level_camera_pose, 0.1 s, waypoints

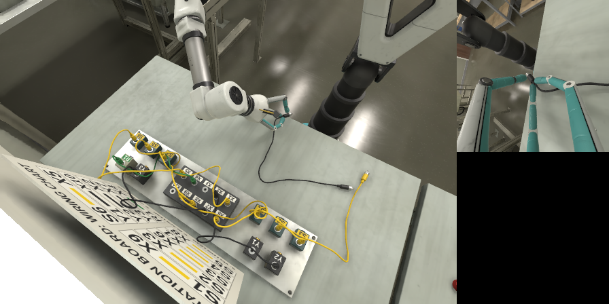R 176 640 470, 66 68 33, -58 73 -35, 15, tips 0 -22 199, 8 6 200, -8 5 200. Base. Camera 688, -2 89 46, 100 2 0
R544660367566568533442573465015t500500500i500500500m500500500 B500500500

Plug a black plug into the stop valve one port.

R542649359552582526437557447000i490499497m509498497
